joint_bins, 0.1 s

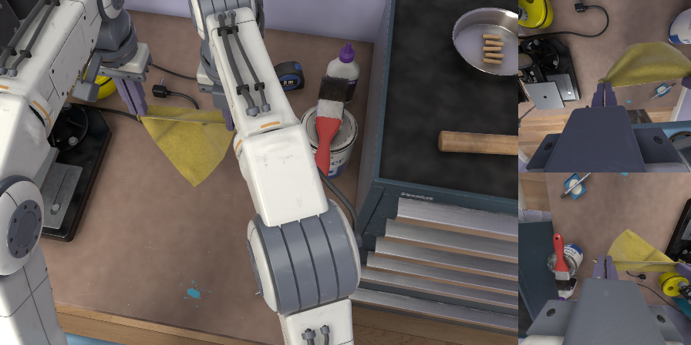R joints -27 26 67 0 87 -153, 699 25 253, 0 0 -100, 0 100 0, 3. L joints 0 17 81 0 82 0, 701 184 253, 0 0 -100, 0 -100 0, 2. Torso joints 556. Camera 294 -100 924, 44 10 -89, 19 -98 -1

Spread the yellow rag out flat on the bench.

129 128 129 128 128 127 17 128 128 128 128 128 128 13 128
